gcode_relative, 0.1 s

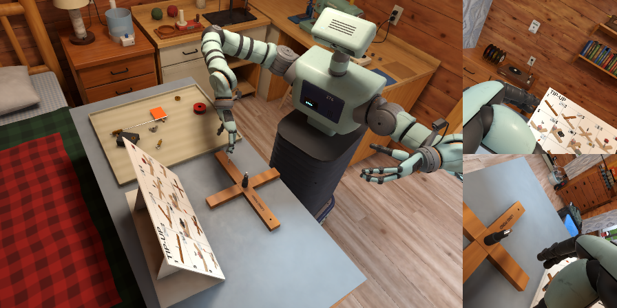R 554 -109 170, 22 -8 -97, 36 93 0, 78, tips 12 -6 104, 20 85 106, 6 84 106. L 491 312 382, 27 -93 -24, -96 -28 1, 81, tips 13 10 103, 18 -89 104, 3 -89 105. Base. Camera 1104 385 913, -52 -43 -74, -69 72 7

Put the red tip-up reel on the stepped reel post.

T1 G91 G1 X-3.8 Y-25.1 Z5.5 A-0.1 B-0.6 C-5.5 S80.1
